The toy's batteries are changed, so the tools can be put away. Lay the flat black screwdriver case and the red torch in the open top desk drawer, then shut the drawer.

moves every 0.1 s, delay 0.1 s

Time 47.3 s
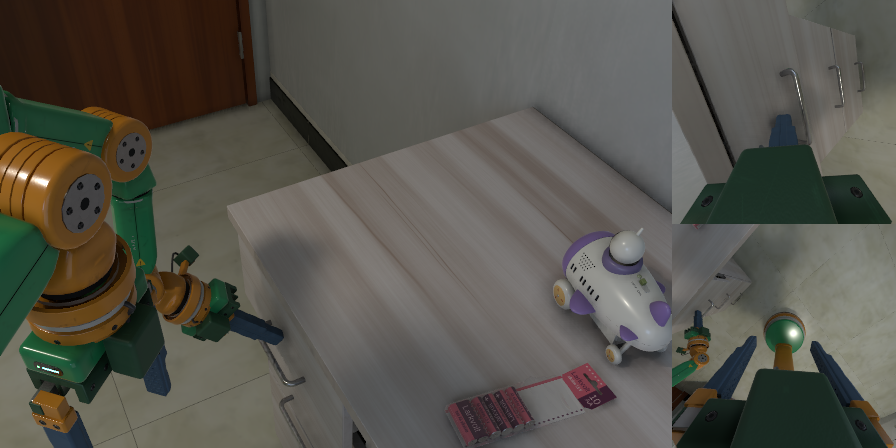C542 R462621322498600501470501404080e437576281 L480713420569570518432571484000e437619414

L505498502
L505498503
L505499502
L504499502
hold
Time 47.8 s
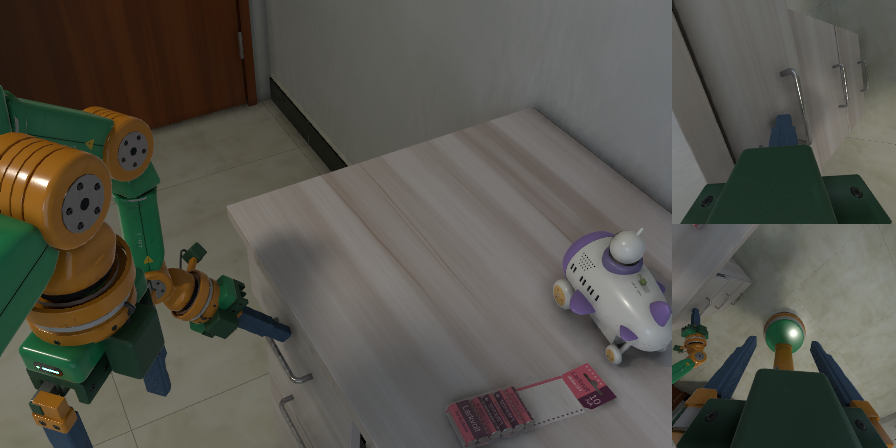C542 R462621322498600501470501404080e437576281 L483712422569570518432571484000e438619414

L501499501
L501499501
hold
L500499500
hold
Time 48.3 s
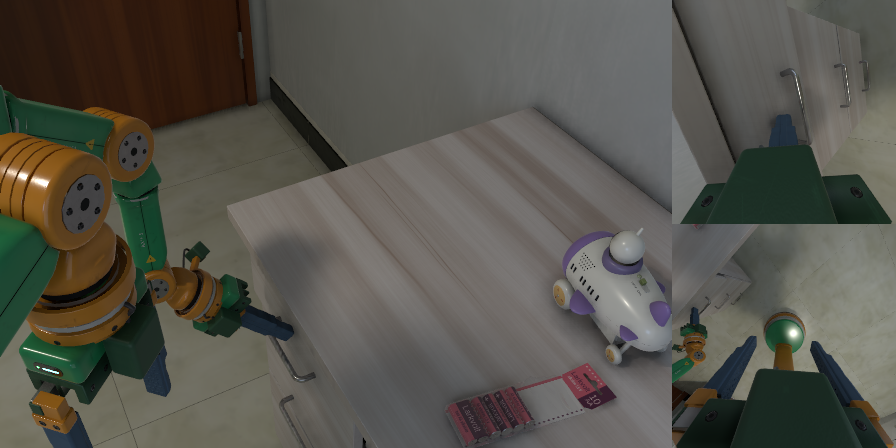C542 R462621322498600501470500404080e437576281 L483712422569570518432571484000e438619414

hold
L500499500
L501499501
L502499501
L502499501
L502499501
hold
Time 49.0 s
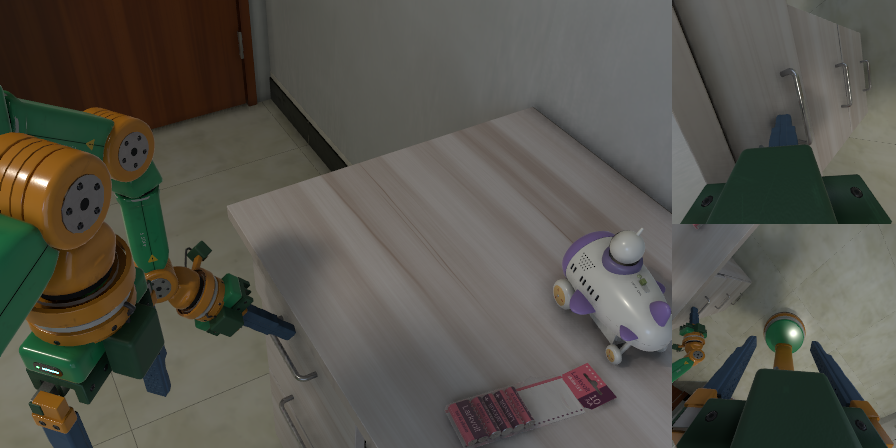C542 R462621322498600501470500404080e437576281 L484712422569570518432571484000e438619414

L502499500
L502499500
L502499501
hold
L501499501
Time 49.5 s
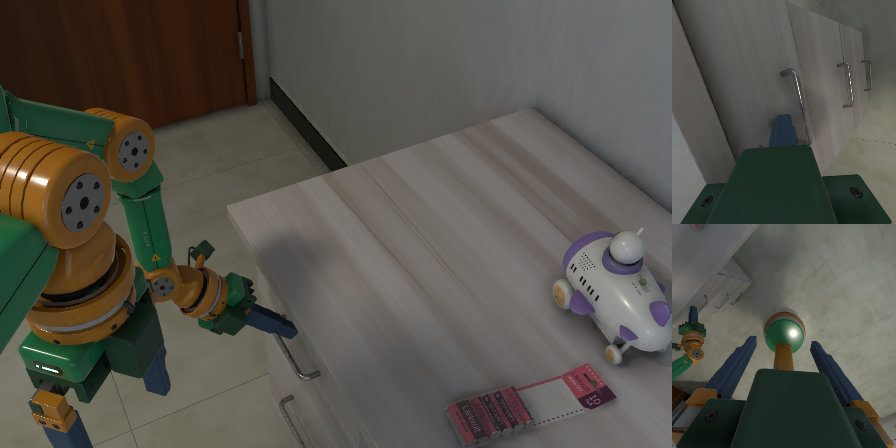C542 R462621322498600501470500404080e437576281 L485712423569570518432571484000e438619413

L502499500
L502499501
L502499501
L502499501
L503499501
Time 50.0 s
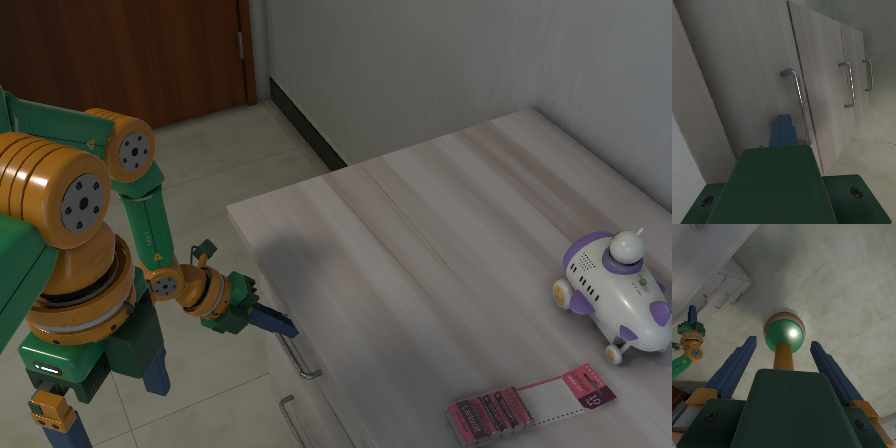C542 R462621322498600501470501404080e437576281 L486712423569570518432571484000e438619413

L504499501
R500500500 L505499502
hold
L500500500500500500500
L500500500500500499500
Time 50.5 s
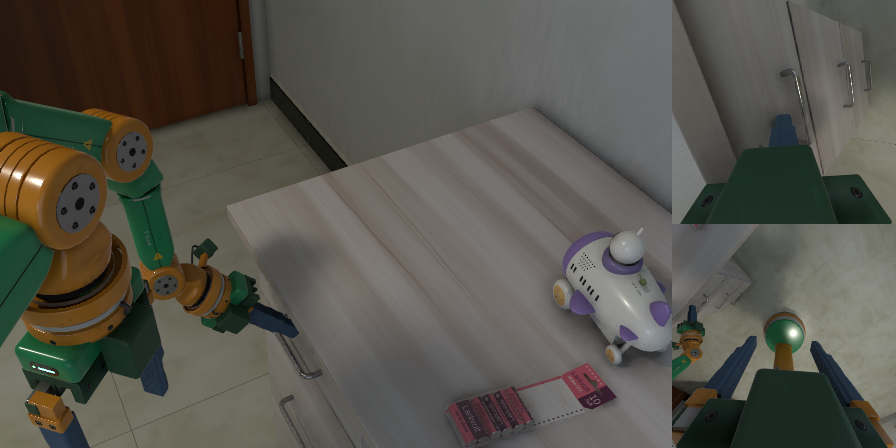C542 R462621322498600501470501404080e437576282 L486712423568571518431571484000e438619413

hold
R498500499
hold
hold
L497498498
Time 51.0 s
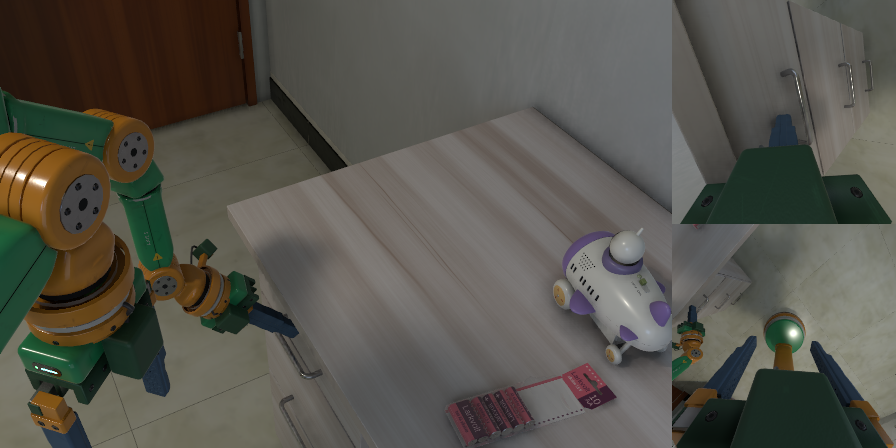C542 R462621322498600501470501404080e437576281 L486712423569570518432571484000e438619413

L494496496
L489494494500500501500
L484492493500500502500
L480491490499500503500
L478490488499500503540
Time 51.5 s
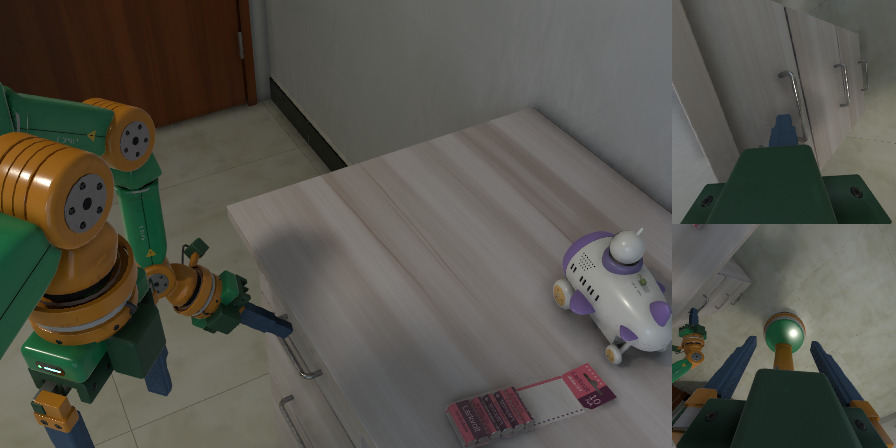C542 R462621322498600501470500404080e437576281 L482710421568571518431570484000e438616416

L477490487499500503540
L477491487499501503540
L477491487499501502540
L477490487499500502534
L476489487499500503500
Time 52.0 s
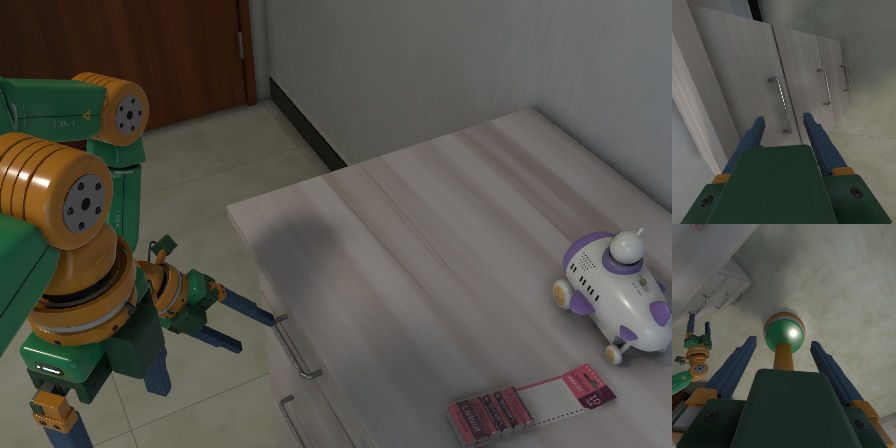C542 R462621322498600501470500404080e437576281 L471705415564575517427566483066e436611420

L477489488499500503500
L479491489499501502500
L483493490499501502500
L486495492
L490497495500500501500
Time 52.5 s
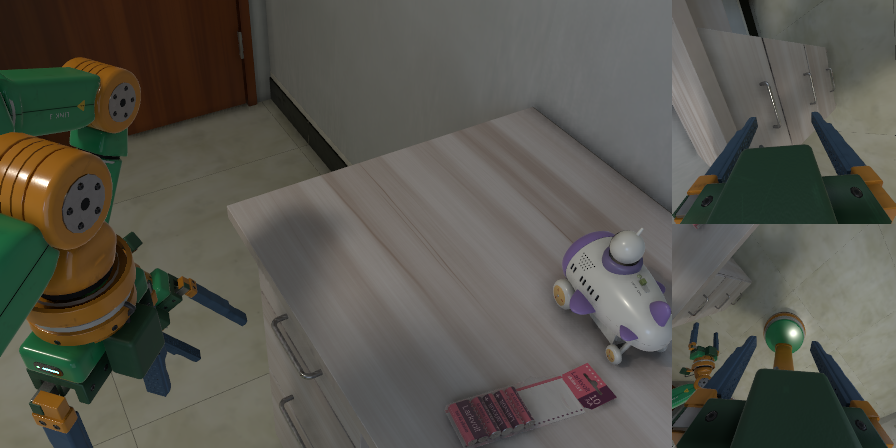C542 R462621322498600501470500404080e437576281 L460700410560578516424562482080e434609423

L494499497
hold
hold
hold
hold
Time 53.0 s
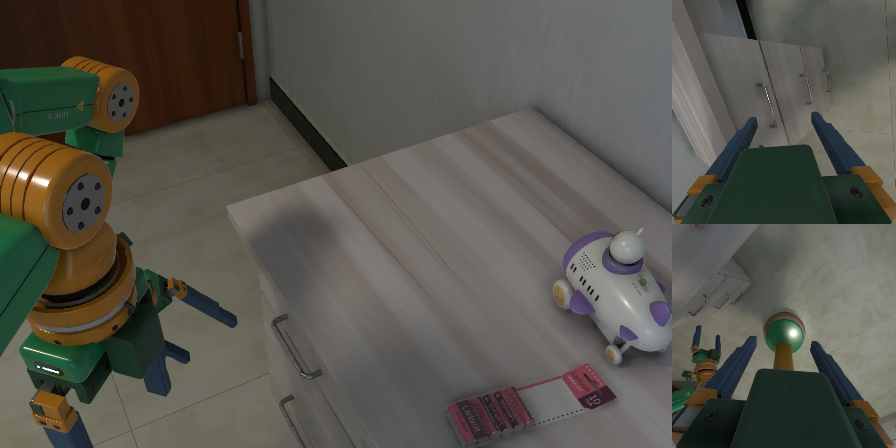C542 R462621322498600501470500404080e437576281 L457699409560579516423562482080e434609423

hold
hold
hold
hold
hold
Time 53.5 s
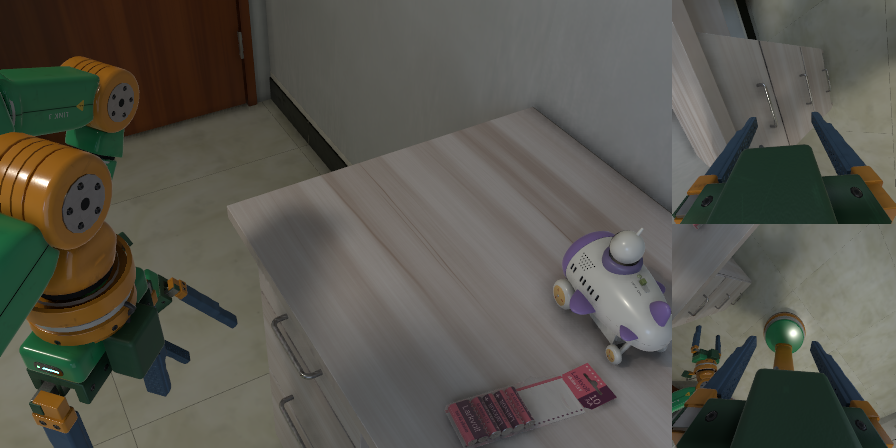C542 R462621322498600501470500404080e437576281 L457699409560579516423562482080e434609423

done
